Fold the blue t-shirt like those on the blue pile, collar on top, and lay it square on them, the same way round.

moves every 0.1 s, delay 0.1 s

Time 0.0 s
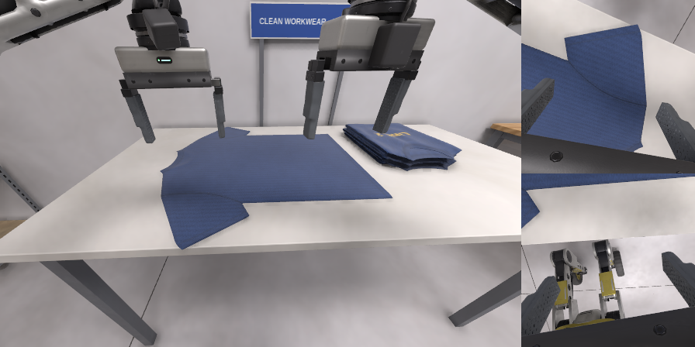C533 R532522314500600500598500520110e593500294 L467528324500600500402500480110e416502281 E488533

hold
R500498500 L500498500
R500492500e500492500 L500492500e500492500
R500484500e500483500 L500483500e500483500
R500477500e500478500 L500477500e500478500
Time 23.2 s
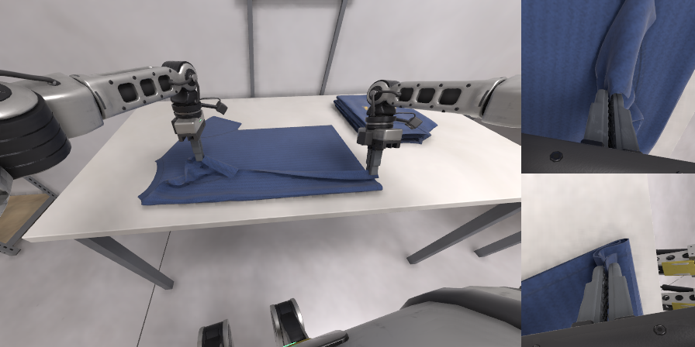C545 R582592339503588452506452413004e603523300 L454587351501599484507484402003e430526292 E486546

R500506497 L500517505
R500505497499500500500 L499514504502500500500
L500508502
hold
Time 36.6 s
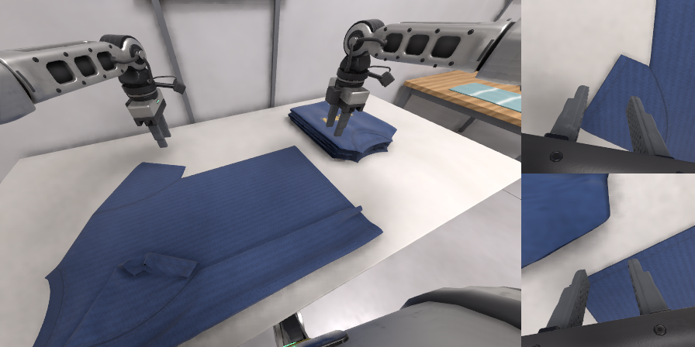C545 R551570366500600500518500402042e590512307 L426576358500600500518500402041e413519286 E486546

R474511513500495500500 L471511497500495500503
R477512513500495501500 L473512497500495500497
R480514512501496501500e480505510 L477512497500495500500
R482517510501495500500e480506510 L479514498500495500500
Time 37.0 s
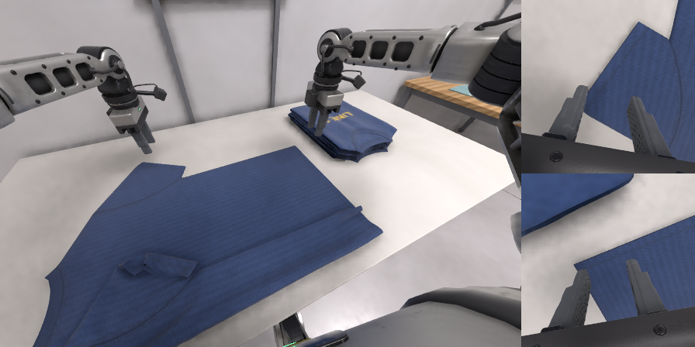C545 R540575371500600500525500403039e580514313 L413580356500600500526500403038e408522284 E486546

R485519509500495500500e482507508 L482514499500496500500
R488519508500496500503e484508507 L486515499500496501500
R491520507501496500500e487511507 L489515499500496501500
R493520506500496500494 L491514500500496500503
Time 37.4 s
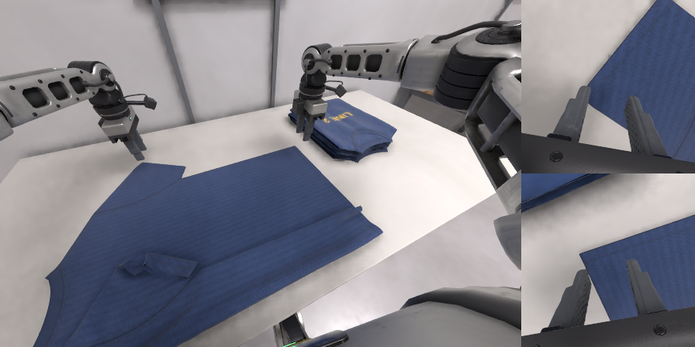C545 R533583375500600500532500405042e573518316 L406587356500600500532500405038e407525284 E486546

R495520505500496500500 L494514501500496500500
R497519504500496500500 L497513501500497500496
R499517503501497500500 L497512501500497500500
R500515503501498500500 L498510501500497500500
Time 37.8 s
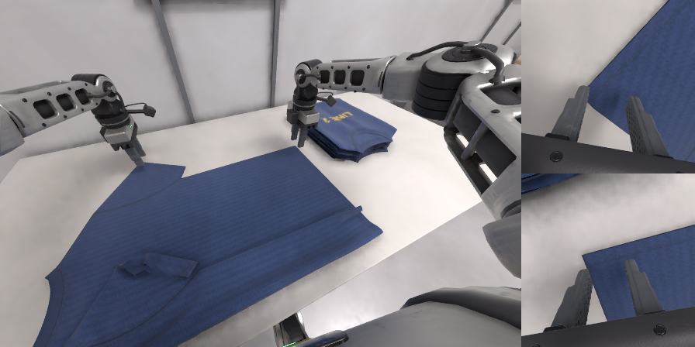C545 R532592377500600499537499407036e570523318 L404593356500600500537500407036e408529285 E486546

L500506501
R500503501
hold
hold
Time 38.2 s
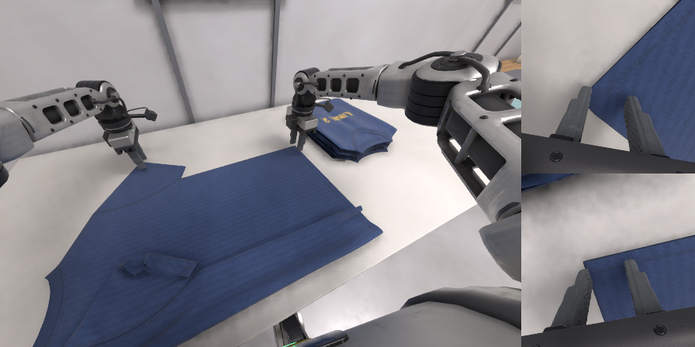C545 R532595378500600500538500408036e569524318 L403595356500600500539500408036e409530285 E486546

R500502500 L499501500
R500504499 L498503500
R499505499 L498506499
R499506500 L499507499
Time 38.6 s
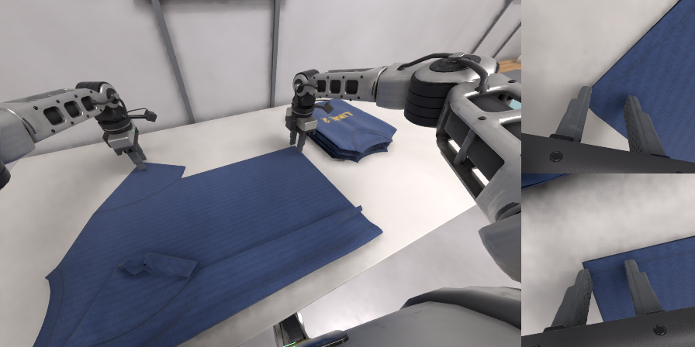C545 R531596377500600500538500408036e569525318 L403596356500600500539500408036e409531285 E486546

R499507500 L498507499
R500507500 L498506499
R500505500 L499506499
R500504500 L499505500
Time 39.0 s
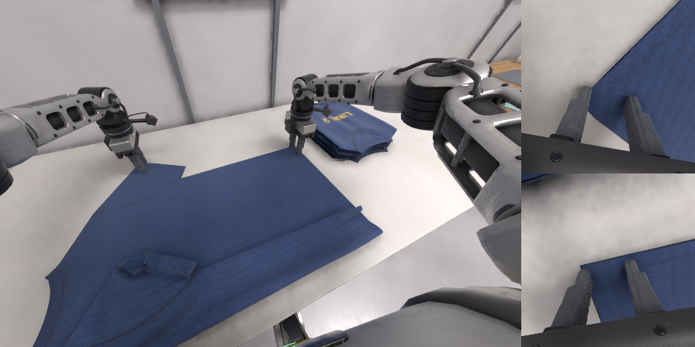C545 R531599378500600500538500408036e569526318 L402599356500600500539500408036e409532285 E486546

R500504500 L499504500
hold
R500504500499500500494 L499504500500500500495
hold
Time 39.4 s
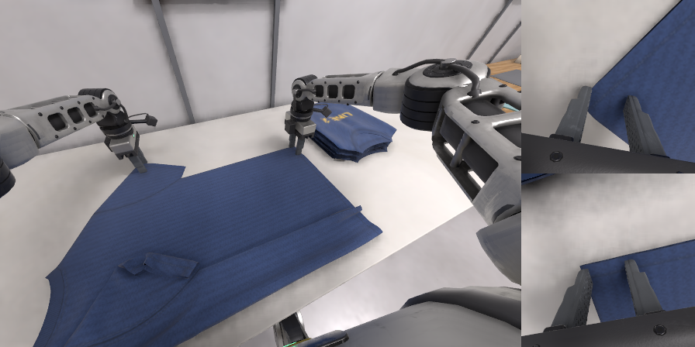C545 R531599378500600500538500408030e568526319 L402599356500600501539501408031e409532285 E486546

hold
hold
R500504500500499500496 L499504499499500500495
hold
L500504500
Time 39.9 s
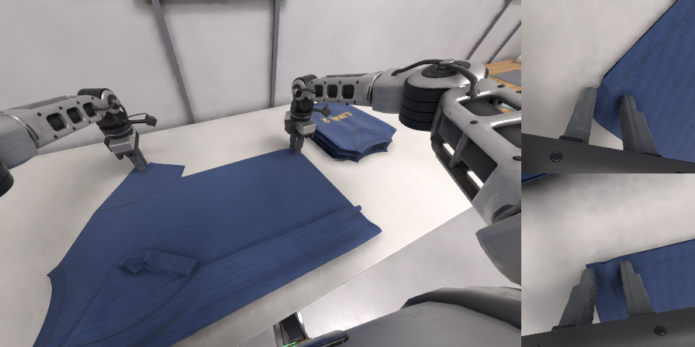C545 R531599378500600500539500408027e568526319 L402599356500600500539500408026e409532285 E486546

R500504500500500500495 L500504500500500500496
hold
hold
hold
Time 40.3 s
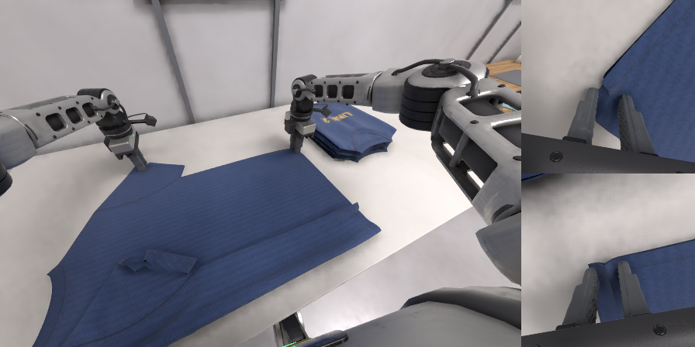C545 R531599378501600500539500408022e568526319 L402599356500600501539501408022e409532285 E486546

R500504500500500501496 L500504500499500500495
hold
hold
hold
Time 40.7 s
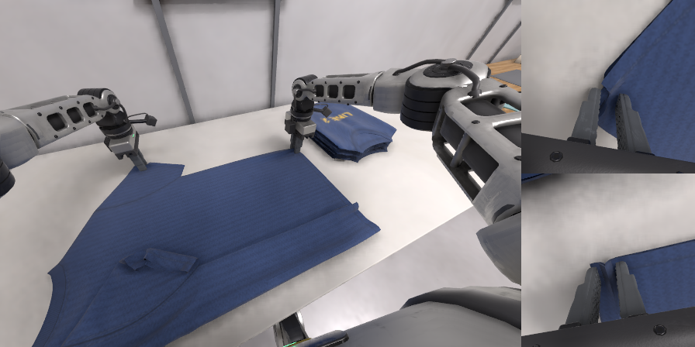C545 R531599378500600500539500408018e569526319 L402599356500600500539500408018e409532285 E486546

R500504500500500500495 L500503499499500500495
hold
hold
hold
R500503500500500500496 L500503500500500500496
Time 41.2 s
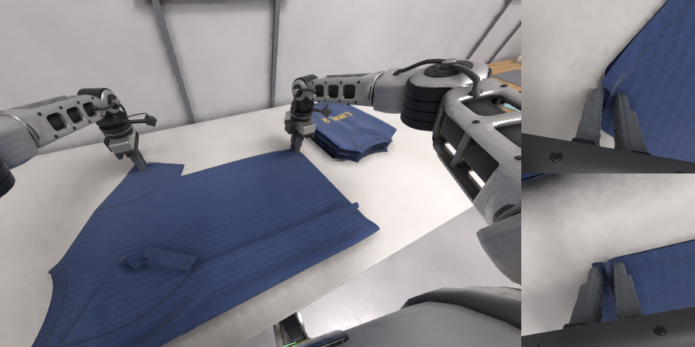C545 R531599378500600500539500408013e569526319 L402599356500600500539500408013e409532285 E486546

hold
hold
hold
R500503500499500500497 L500503500500500500497
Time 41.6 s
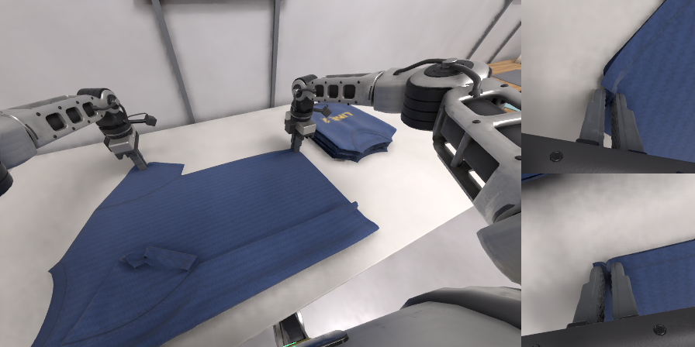C545 R531599378500600500539500408009e569526318 L402599356500600500539500408008e409532285 E486546

hold
L500503500499500500503
hold
L500503500500500500495
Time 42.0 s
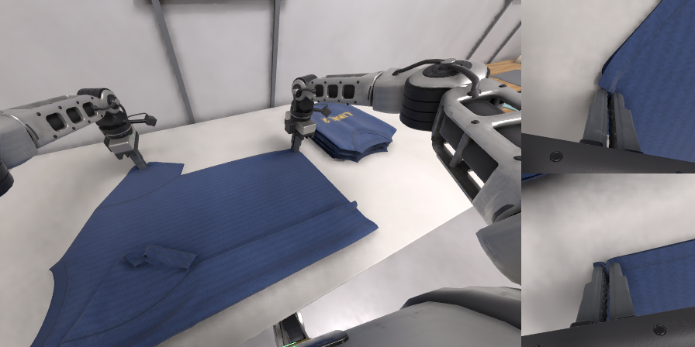C545 R531599378500600500539500408005e568526319 L402599356500600500539500408004e409532285 E486546

hold
hold
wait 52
R500502500 L500501499
R500500500 L500500499
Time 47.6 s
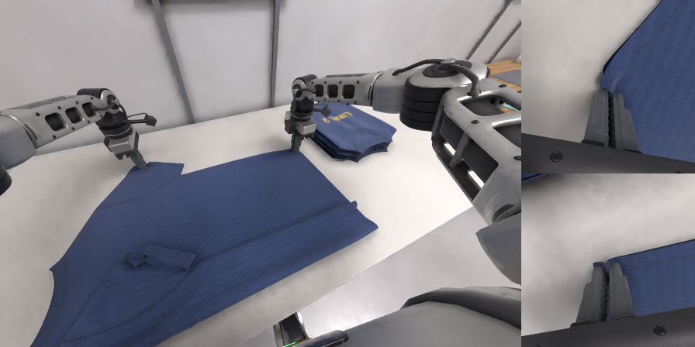C545 R531599378500600500539500408005e568526319 L402599356500600501539500408003e408532285 E486546

R500498499 L500497499
R501496499 L501495498
R501494499 L501492496
R500494499 L502490495
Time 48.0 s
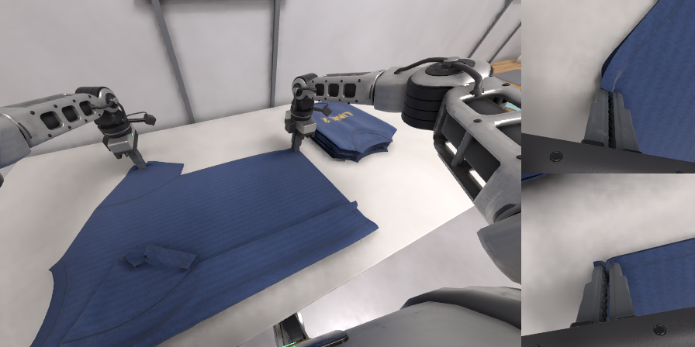C545 R531597377500600500539500408005e569525318 L402597355500600500539500408003e406530283 E486546

R500494499 L503488494
R501494499 L504486492
R502493499502500501500 L505482488
R502493498503500501500 L507479485
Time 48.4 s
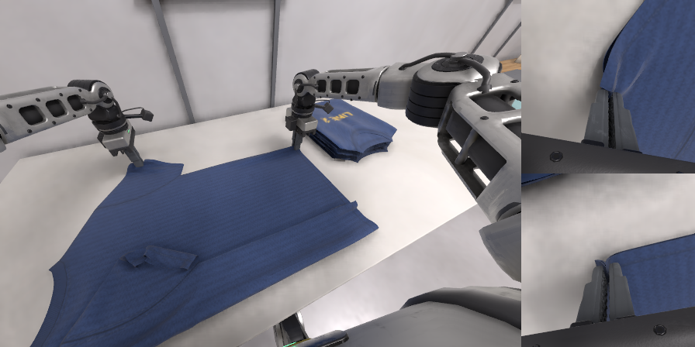C545 R532595376500600500539500408005e571524317 L404592352500600501539500408003e400525279 E486546

R502494498504500502500 L509476482499500500500
R501494498504500502500 L510474480e485479483
R502494498503500502500 L511473478
R503494498503500501500 L511474477
